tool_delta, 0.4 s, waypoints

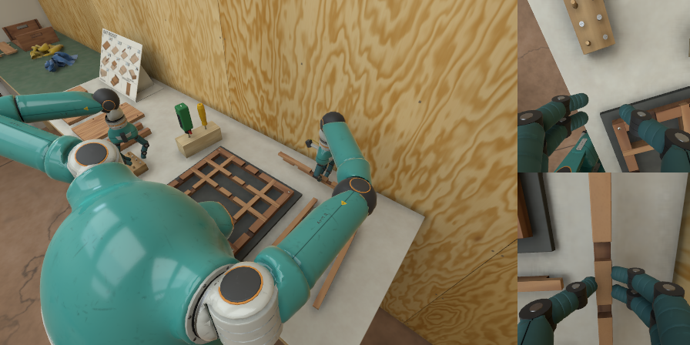R 206 727 656, 0 100 0, 65 0 76, 12, tips 0 -15 145, 12 14 146, -12 14 147. L -470 653 699, 0 100 0, 88 0 47, 33, tips 0 26 145, 12 -25 146, -12 -25 147. Base. Camera 794, -2 73 68, 100 3 0

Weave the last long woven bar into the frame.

R501498500500500500488t500525487i500481491m500478491 L500500500501500500501t500500500i500500500m500500499 B499500500
